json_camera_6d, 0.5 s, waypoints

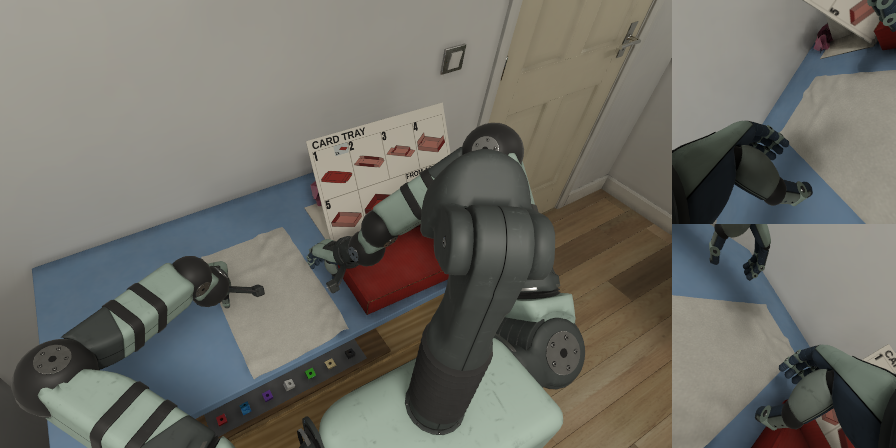R -28 111 1017, -6 65 75, -69 -57 44, 52, tips 12 7 104, 18 72 105, 3 72 105, -10 72 102. L -244 148 980, -3 64 77, 28 74 -61, 52, tips 12 -7 104, 18 -72 105, 3 -72 105, -11 -72 102. Base. Camera 911, 0 -71 -71
{"right": {"position": [-0.028, 0.111, 1.017], "rotation": [-0.721, 0.492, -0.488, -0.690, -0.574, 0.441], "gripper": 0.052, "thumb": [0.012, 0.007, 0.104], "index": [0.018, 0.072, 0.105], "middle": [0.003, 0.072, 0.105], "ring": [-0.010, 0.072, 0.102]}, "left": {"position": [-0.244, 0.148, 0.980], "rotation": [0.961, -0.194, 0.199, 0.276, 0.743, -0.609], "gripper": 0.052, "thumb": [0.012, -0.007, 0.104], "index": [0.018, -0.072, 0.105], "middle": [0.003, -0.072, 0.105], "ring": [-0.011, -0.072, 0.102]}, "base": [0.000, 0.000, 0.000]}

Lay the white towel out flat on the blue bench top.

{"right": {"position": [-0.033, 0.118, 1.033], "rotation": [-0.757, 0.466, -0.459, -0.652, -0.583, 0.484], "gripper": 0.054, "thumb": [0.012, 0.006, 0.104], "index": [0.018, 0.073, 0.105], "middle": [0.003, 0.073, 0.105], "ring": [-0.010, 0.073, 0.102]}, "left": {"position": [-0.237, 0.165, 0.988], "rotation": [0.951, -0.217, 0.222, 0.310, 0.723, -0.618], "gripper": 0.053, "thumb": [0.012, -0.007, 0.105], "index": [0.018, -0.072, 0.106], "middle": [0.003, -0.071, 0.105], "ring": [-0.011, -0.072, 0.101]}, "base": [0.000, 0.000, 0.000]}
